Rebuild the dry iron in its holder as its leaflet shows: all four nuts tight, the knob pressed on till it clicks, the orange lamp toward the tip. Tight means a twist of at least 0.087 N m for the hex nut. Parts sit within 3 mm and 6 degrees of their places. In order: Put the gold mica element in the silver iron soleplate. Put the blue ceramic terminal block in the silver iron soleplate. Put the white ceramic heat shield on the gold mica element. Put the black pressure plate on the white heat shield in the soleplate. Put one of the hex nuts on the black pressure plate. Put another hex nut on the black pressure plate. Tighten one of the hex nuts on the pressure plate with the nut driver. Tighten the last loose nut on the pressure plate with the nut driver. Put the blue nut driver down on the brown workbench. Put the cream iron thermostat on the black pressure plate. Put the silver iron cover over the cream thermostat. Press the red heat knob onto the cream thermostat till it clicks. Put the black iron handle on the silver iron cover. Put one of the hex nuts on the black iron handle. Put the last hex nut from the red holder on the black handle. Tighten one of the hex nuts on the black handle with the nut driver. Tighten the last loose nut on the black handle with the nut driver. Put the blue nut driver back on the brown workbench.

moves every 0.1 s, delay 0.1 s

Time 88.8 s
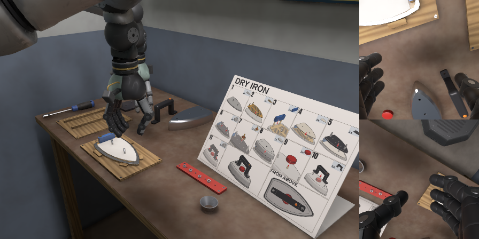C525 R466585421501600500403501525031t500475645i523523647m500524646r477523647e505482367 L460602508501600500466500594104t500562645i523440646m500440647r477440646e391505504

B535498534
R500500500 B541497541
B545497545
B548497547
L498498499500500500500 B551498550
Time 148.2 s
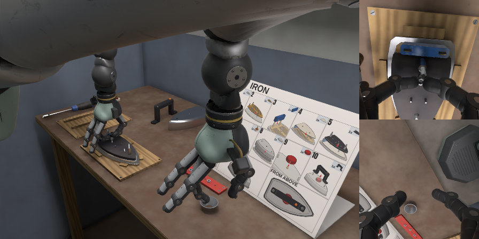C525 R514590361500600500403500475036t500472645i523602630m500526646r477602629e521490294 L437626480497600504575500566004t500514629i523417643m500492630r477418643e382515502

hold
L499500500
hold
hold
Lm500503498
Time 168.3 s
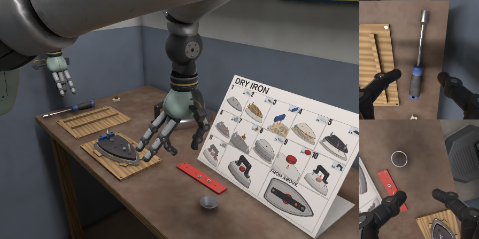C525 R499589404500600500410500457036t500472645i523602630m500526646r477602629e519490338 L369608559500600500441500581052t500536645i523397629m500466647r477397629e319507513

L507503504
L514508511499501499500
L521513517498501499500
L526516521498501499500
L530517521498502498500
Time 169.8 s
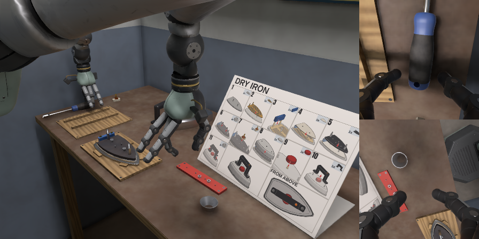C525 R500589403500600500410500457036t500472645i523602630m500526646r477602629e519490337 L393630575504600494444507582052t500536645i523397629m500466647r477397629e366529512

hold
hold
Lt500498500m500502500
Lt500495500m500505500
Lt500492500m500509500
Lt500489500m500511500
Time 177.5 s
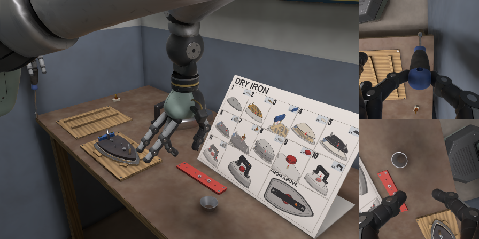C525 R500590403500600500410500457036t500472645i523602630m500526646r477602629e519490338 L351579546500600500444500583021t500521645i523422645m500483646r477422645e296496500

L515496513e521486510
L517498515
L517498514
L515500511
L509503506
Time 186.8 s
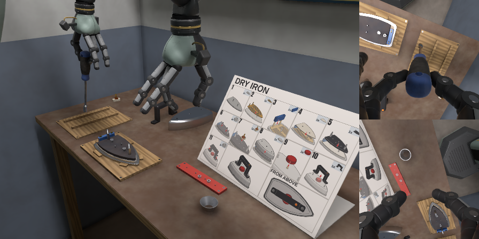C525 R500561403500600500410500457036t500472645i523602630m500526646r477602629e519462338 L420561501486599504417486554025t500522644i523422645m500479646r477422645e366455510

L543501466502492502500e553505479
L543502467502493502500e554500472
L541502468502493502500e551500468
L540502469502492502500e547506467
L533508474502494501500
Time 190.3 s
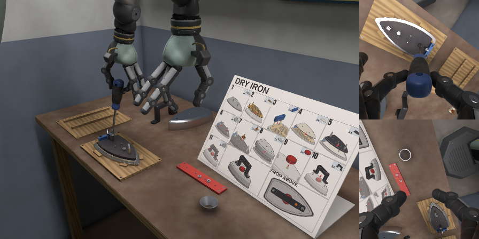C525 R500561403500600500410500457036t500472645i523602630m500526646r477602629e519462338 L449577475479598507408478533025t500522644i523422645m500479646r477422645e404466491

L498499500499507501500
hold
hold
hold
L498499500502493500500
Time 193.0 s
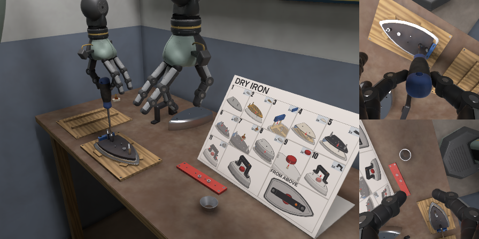C525 R500561403500600500410500457036t500472645i523602630m500526646r477602629e519462337 L438577479501600499414502551025t500522644i523422645m500479646r477422645e381463507

L498500500500553500500
L498500500500553499500e508488492
L498499501500553499500e504495496
L498499501500553500500
L498500501500553500500e503500499
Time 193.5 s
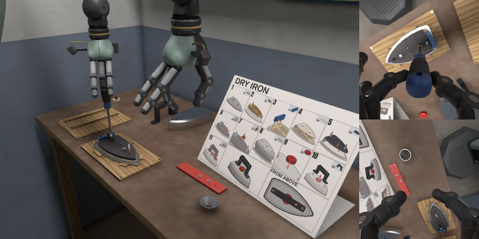C525 R500561403500600500410500457036t500472645i523602630m500526646r477602629e519462337 L437577479500600498496502600025t500522644i523422645m500479646r477422645e383458504

L499499500500553500500e504502499
L499499500500553500500e503504500
L499500500500553500500
L500500500500553500500e505498497
L500499500500553500500e503503499
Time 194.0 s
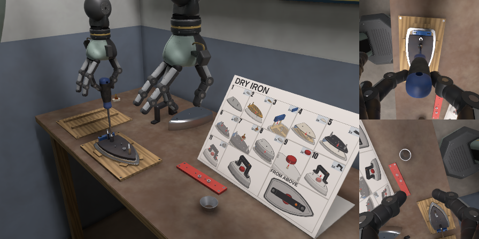C525 R500561403500600500410500457036t500472645i523602630m500526646r477602629e519462337 L437577480498600499583502556025t500522644i523422645m500479646r477422645e385457503

L500499500500552500500
L499499500500553500500e502501499
L499499499500554500500
L499499499500553500500e501500500
L499499499500553500500
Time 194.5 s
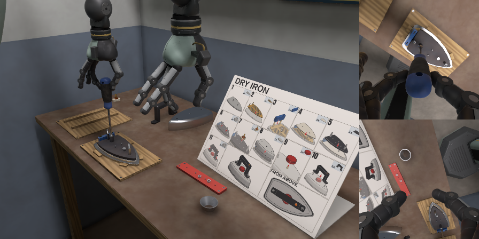C525 R500561403500600500410500457036t500472645i523602630m500526646r477602629e519462337 L438577480498600501592503461025t500522644i523422645m500479646r477422645e386457502

L498499499500553500500e501498499
L498499499500553500500e498502502
L498499499500553500500
L498499499500554500500
L498499499500553500500
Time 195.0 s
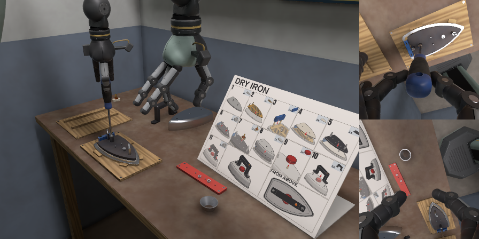C525 R500561403500600500410500457036t500472645i523602630m500526646r477602629e519462337 L438577480500600502516502401025t500522644i523422645m500479646r477422645e386456502

L499499498500549500500
L499499499500530500500
L498499500500511500500
L498499500
hold
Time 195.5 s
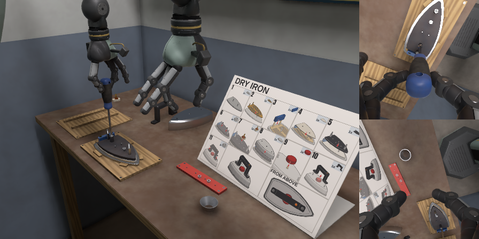C525 R500561403500600500410500457036t500472645i523602630m500526646r477602629e519462337 L438577479501600502450502413025t500522644i523422645m500479646r477422645e388452499

Lt500481493m500530486
Lt500494498m500511496
Lt500501500m500500501
Lm500499500
hold
Lt500500499m500500499
Lt500503500i500498499m500498500r500498499
Lt500507500i500491495m500494500r500491496
Lt500509500i500484491m500492500r500484491
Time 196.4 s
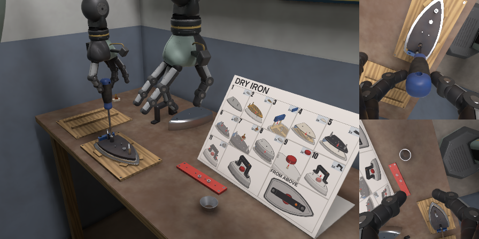C525 R500561403500600500410500457036t500472645i523602630m500526646r477602629e519462337 L438577479501600502450502413031t500525644i523422645m500476646r477422644e388452499

Lt500506500i500484490m500494500
Li500489493r500487492
Li500492494r500491494
L498500500i500494496r500492494
L498501501499500500500i500495496
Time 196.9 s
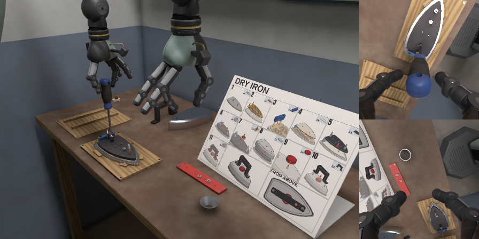C525 R500561403500600500410500457036t500472645i523602630m500526646r477602629e519462337 L438577479501600502450502413046t500532645i523404634m500469647r477402633e388452499

L497502502498497501500i500496497
L497501502498477501500
L498499501499456500500r500499499
L498499500500447500500
L499499499500445500500e496512506
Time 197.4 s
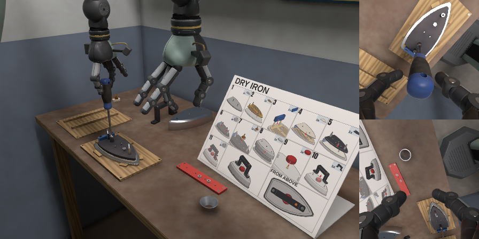C525 R500561403500600500410500457036t500472645i523602630m500526646r477602629e519462338 L438578480500600500482500402046t500532645i523397629m500469647r477398630e386455502

L499499499500445500500
L499499499500445500500
L498500500500445500500
L498500500500445500500
L498499500500446500500e497511504
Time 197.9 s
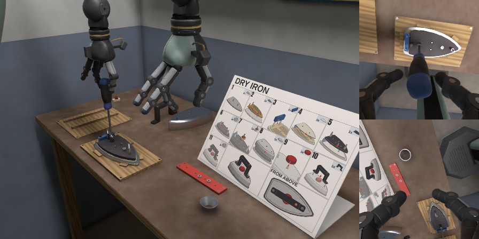C525 R500561403500600500410500457036t500472645i523602630m500526646r477602629e519462337 L438578480500600499577500436046t500532645i523397629m500469647r477399630e382463506

L499499500500445500500
L499499499501445500500
L499500499500445500500
L499500500500445500500e498513503
L499499501500445500500
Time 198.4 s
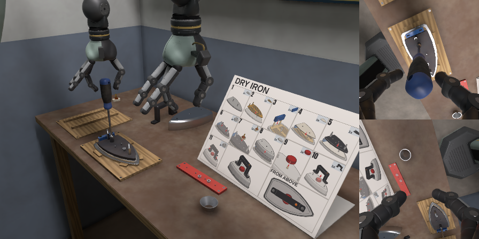C525 R500561403500600500410500457036t500472645i523602630m500526646r477602629e519462337 L438578479500600500594500534046t500532645i523397629m500469647r477399630e380470508

L498499500500445500500
L498500499500445500500e498510502
L499500499500446500500
L499499499500445500500e501504500
L498499500500444500500e502498499
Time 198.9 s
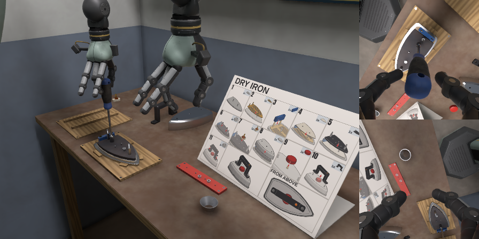C525 R500561403500600500410500457036t500472645i523602630m500526646r477602629e519462337 L438578480500600500519500598046t500532645i523397629m500469647r477399630e378476510

L499499500500445500500
L498500500500445500500e503499498
L498500500500445500500
L499499500500445500500e499501501
L498499500500445500500e502497499
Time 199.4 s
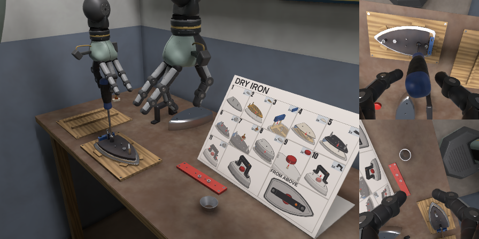C525 R500561403500600500410500457036t500472645i523602630m500526646r477602629e519462337 L438578480500600500424500565046t500532645i523397629m500469647r477399630e378476510

L499499500500445500500
L499500499500445500500e498507502
L498500499500445500500
L498499499500448500500
L498500499500468500500
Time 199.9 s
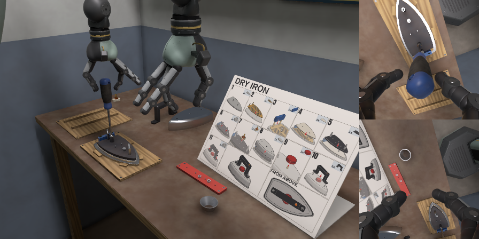C525 R500561403500600500410500457036t500472645i523602630m500526646r477602629e519462337 L438578480500600500406500467046t500532645i523397629m500469647r477399630e378478510

L498499500500489500500
hold
Lt500499500m500502500
Lt500495500m500505500
Lt500492500m500508500
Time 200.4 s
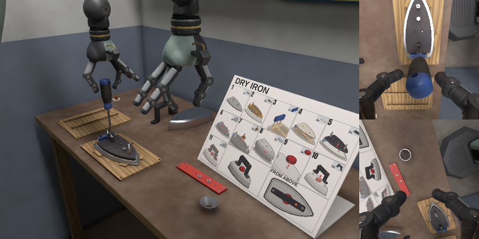C525 R500561403500600500410500457036t500472645i523602630m500526646r477602629e519462337 L438578480499600500419499441045t500532645i523397629m500470647r477399630e377480510

Lt500489500m500511500
Lt500489500m500511500
Lt500494499i500501501m500510497r500500499
Lt500485494i500503503m500525489r500502502
Lt500476488i500506505m500539478r500505504
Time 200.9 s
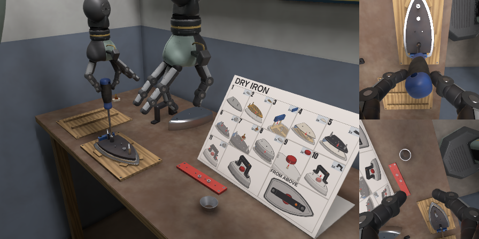C525 R500561403500600500410500457036t500472645i523602630m500526646r477602629e519462337 L438577480499600500419499441029t500524645i523398630m500477647r477400632e377480511

L499500500t500473487i500507506m500540477r500506505
Lt500471487i500506505m500541477r500507505
Lt500472488i500506505r500507505
Li500506505
Lr500505503
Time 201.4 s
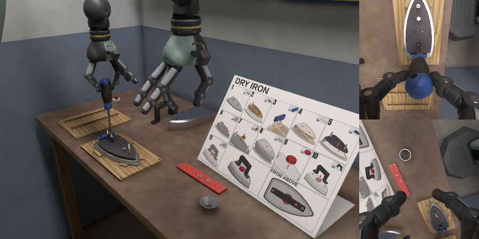C525 R500561403500600500410500457036t500472645i523602630m500526646r477602629e519462337 L438578480499600500419499441027t500523644i523407637m500479646r477409639e377480510

L498499500500504499500
L498499500500523499500i500501501r500504502e501493499
L498499500500544500500r500504502
L499499499501553500500r500505502
L499498499500555500500r500505502e505488497
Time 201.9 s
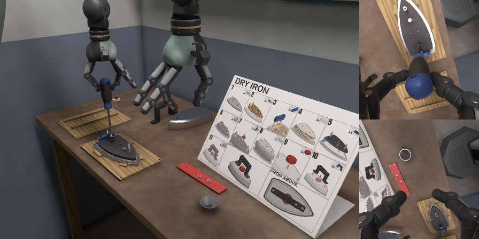C525 R500561403500600500410500457036t500472645i523602630m500526646r477602629e519462337 L438578480500600500402500482027t500523644i523411640m500479646r477415642e378478510

L498498500500556500500r500505502
L499499500500555500500r500504502
L498499500500555500500e504488497
L498499500500555500500
L498499500500555500500e505488496
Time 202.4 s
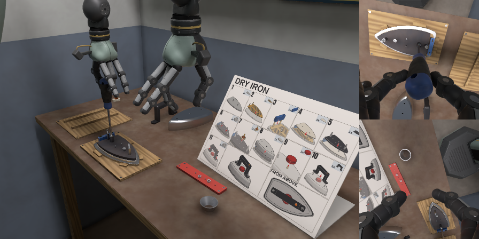C525 R500561403500600500410500457036t500472645i523602630m500526646r477602629e519462337 L438578480500600500435500576027t500523644i523411640m500479646r477422645e380471509

L499499500500556500500
L499499500500555500500e507487494
L498499499500554500500
L498499499500555500500
L499499500500555500500e506487494
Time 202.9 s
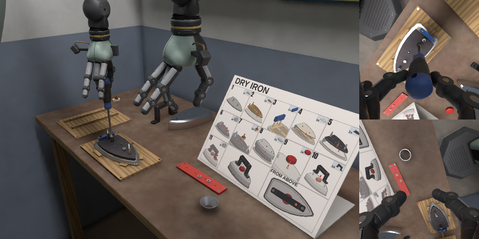C525 R500561403500600500410500457036t500472645i523602630m500526646r477602629e519462337 L438578479500600500533500594027t500523644i523411640m500479646r477422645e382464506

L499499500500555499500
L498499500500555499500
L498499500500556500500
L499499500500555500500e504497497
L499499500500555500500e499503502
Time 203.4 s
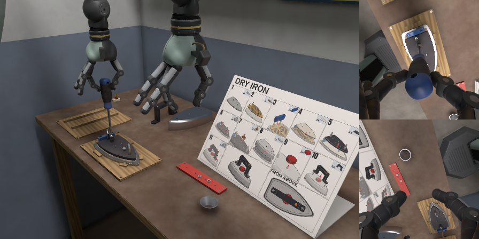C525 R500561403500600500410500457036t500472645i523602630m500526646r477602629e519462337 L438578480500600500598500518027t500523644i523411640m500479646r477422645e385458503

L498499500500555499500e499502501
L498499499500555499500e501498499
L498499499500555500500e501501500
L498499499500555500500e500500500
L498499499500555500500e499502501
